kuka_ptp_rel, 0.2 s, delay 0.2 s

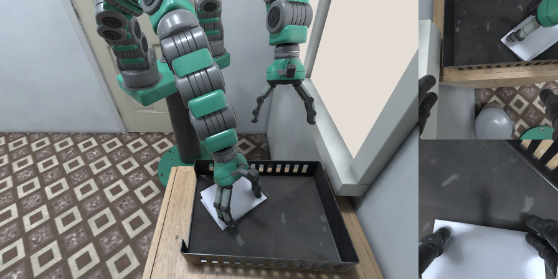R joints 43 15 -27 17 54 13 58, 792 -359 830, 44 -3 -90, 3 -100 5, 92, tips 0 -55 146, 12 54 147, -12 54 147. L joints -36 14 10 15 -2 16 56, 741 -151 963, 32 -34 -88, -80 -60 -6, 126, tips 0 72 145, 12 -71 146, -12 -71 147. Camera 963 -591 1326, -57 46 -68, 68 73 -7

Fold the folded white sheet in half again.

R: PTP_REL {A1 0.39, A2 0.04, A3 -0.26, A4 -0.13, A5 -0.03, A6 0.03, A7 0.35}
R: GRIP(92.4)
L: GRIP(125.6)
